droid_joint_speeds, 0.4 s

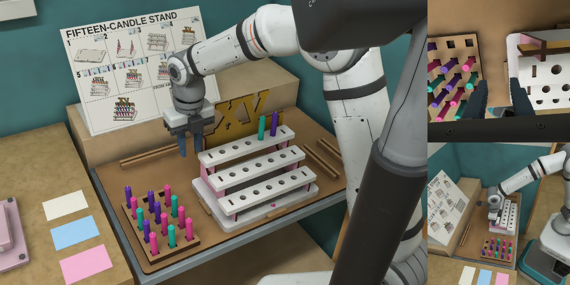R joints -40 21 103 0 56 16, 449 325 986, 1 0 -100, 40 -91 0, 29. Torso joints 455. Base. Camera -337 339 1609, 79 -7 -61, -8 -100 1

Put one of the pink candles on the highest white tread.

[-0.26, 0.31, 0.00, 0.00, -0.31, 0.26, 0.73, 0.000, 0.000, 0.000, 0.000]
